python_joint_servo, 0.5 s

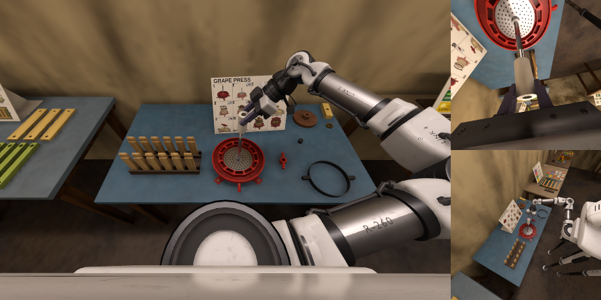R joints 82 105 -87 110 -40 72 111, 659 -62 1077, 0 62 -79, -100 0 0, 34. Torso joints 684. Base. Head 0 54. Camera 242 0 1465, 58 0 -81, 0 -100 0
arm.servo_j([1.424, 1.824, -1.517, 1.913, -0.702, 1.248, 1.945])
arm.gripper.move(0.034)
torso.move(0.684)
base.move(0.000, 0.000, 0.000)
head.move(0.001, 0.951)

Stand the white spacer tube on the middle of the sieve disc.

arm.servo_j([1.400, 1.708, -1.711, 1.936, -0.852, 1.115, 1.880])
arm.gripper.move(0.024)
